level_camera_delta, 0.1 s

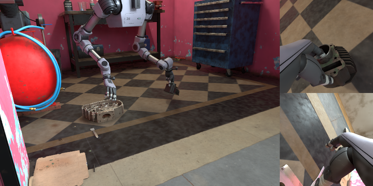R -243 507 1411, -24 93 -28, 66 -5 -75, 96, tips 15 -12 123, 26 105 124, 5 106 125, -16 106 122, -40 102 103. L 263 545 1805, -12 96 -27, -39 -29 -87, 36, tips 10 -22 126, 23 -72 128, 5 -74 130, -12 -43 56, -28 -40 51. Base. Camera 703, -1 32 95, 100 4 0

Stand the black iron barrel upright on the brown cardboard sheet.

R502500499t500500500i500500500m500500500r500500500 L502494500502500499485t510449478i497531489m500530486r500501501l500500500 B501498473
